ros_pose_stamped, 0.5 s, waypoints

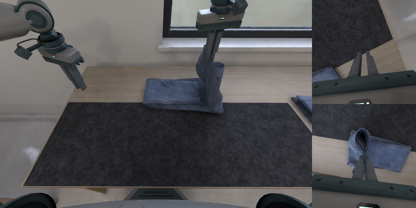R 596 -212 258, 0 -11 -99, 0 99 -11, 7. L 528 319 171, 0 0 -100, 35 94 0, 16. Base. Head 0 52. Camera 131 1 554, 62 0 -79, 0 -100 0
right_pose: {position: {x: 0.5956, y: -0.2117, z: 0.2575}, orientation: {x: -0.002, y: -0.999, z: 0.054, w: 0.001}}
right_gripper: {position: 0.0072}
left_pose: {position: {x: 0.5275, y: 0.3186, z: 0.1712}, orientation: {x: 0.176, y: 0.984, z: 0.000, w: 0.001}}
left_gripper: {position: 0.0159}
base: {forward: 0.0000, left: 0.0000, turn_left: 0.000}
head: {pan: 0.002, tilt: 0.900}

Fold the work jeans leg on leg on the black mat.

right_pose: {position: {x: 0.5965, y: -0.1624, z: 0.2421}, orientation: {x: -0.002, y: -0.996, z: 0.084, w: 0.002}}
right_gripper: {position: 0.0065}
left_pose: {position: {x: 0.5274, y: 0.3183, z: 0.1714}, orientation: {x: 0.176, y: 0.984, z: 0.001, w: 0.001}}
